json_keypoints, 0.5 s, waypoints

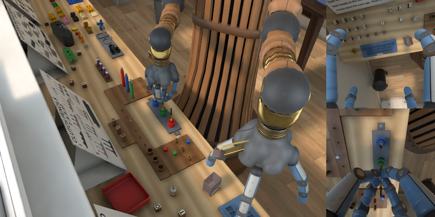R 471 -84 114, 0 0 -100, -19 98 0, 3, tips 0 -11 179, 12 0 179, 0 11 179, -11 0 179. L 849 359 360, 0 0 -100, 0 -100 0, 195, tips 0 110 179, 110 0 179, 0 -110 179, -110 0 179. Camera 1302 361 1020, -61 -33 -72, -45 89 -2
{"right": {"points": [471.0, -84.0, 234.0, 473.1, -95.3, 114.0, 468.6, -72.7, 114.0], "thumb": [0.0, -11.3, 178.8], "index": [12.4, 0.0, 178.6], "middle": [-0.2, 11.4, 179.2], "ring": [-10.8, -0.3, 178.5]}, "left": {"points": [848.8, 359.1, 480.5, 848.6, 251.5, 360.4, 848.6, 466.9, 360.6], "thumb": [0.0, 109.8, 178.8], "index": [109.8, 0.0, 178.8], "middle": [0.0, -109.8, 178.8], "ring": [-109.8, 0.0, 178.8]}}

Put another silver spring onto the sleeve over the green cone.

{"right": {"points": [471.1, -83.8, 220.7, 473.0, -93.7, 100.7, 469.1, -74.0, 100.7], "thumb": [0.0, -1.3, 173.0], "index": [-3.4, -0.2, 169.5], "middle": [0.9, -5.6, 169.2], "ring": [0.7, 0.7, 172.2]}, "left": {"points": [848.7, 359.0, 480.5, 848.6, 251.5, 360.4, 848.5, 466.9, 360.7]}}
